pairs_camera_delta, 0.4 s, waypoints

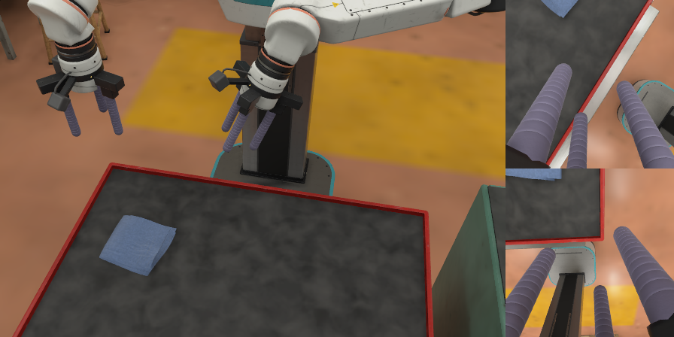R -292 -88 969, 1 69 72, -84 39 -37, 74. L -31 -56 966, -41 73 55, -52 -68 52, 58. Camera 1766, 0 -69 -72

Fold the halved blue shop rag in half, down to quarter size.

R: position x=+0 y=+0 z=+0 | L: position x=+39 y=-24 z=+0 rotation rx=+5.8 ry=+11.0 rz=-10.5 grip=+14
